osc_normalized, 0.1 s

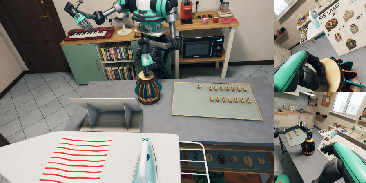R 468 -207 1267, -34 34 -88, 42 89 18, 96, tips 15 -12 123, 21 106 124, 4 106 125, -13 107 122, -28 104 102. L 467 308 1009, 1 -1 -100, -70 -72 0, 12, tips 16 -31 124, 23 -57 125, 6 -59 125, -10 -40 61, -21 -40 55. Base. Camera 1289 1050 1764, -53 -56 -63, -64 76 -13

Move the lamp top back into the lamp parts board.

[0.000, 0.000, 0.000, 0.000, 0.000, 0.000, -1.00, 0.000, 0.000, 0.000, 0.000, 0.000, 0.000, 0.000, 0.000, 0.000, 0.000, 0.000, 0.000, 0.000, 0.000, 0.000, -0.013, 0.011, 0.088, 0.007, 0.001, 0.007, 1.00, -0.001, -0.007, -0.001, 0.000, 0.000, 0.000, 0.000, 0.000, 0.000, 0.000, 0.000, 0.000, -0.003, 0.001, -0.010, 0.000, 0.000, 0.000]
